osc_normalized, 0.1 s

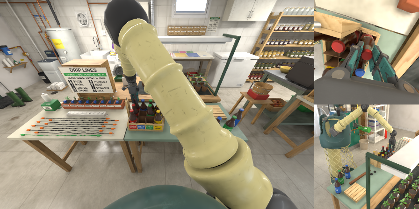R 861 -189 987, -1 -3 -100, 88 -47 0, 27. Base. Camera 128 -38 1516, 70 -34 -62, -44 -90 0

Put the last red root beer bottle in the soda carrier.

[-0.003, 0.004, -0.003, 0.000, 0.000, 0.000, 0.27, 0.000, 0.000, 0.000]
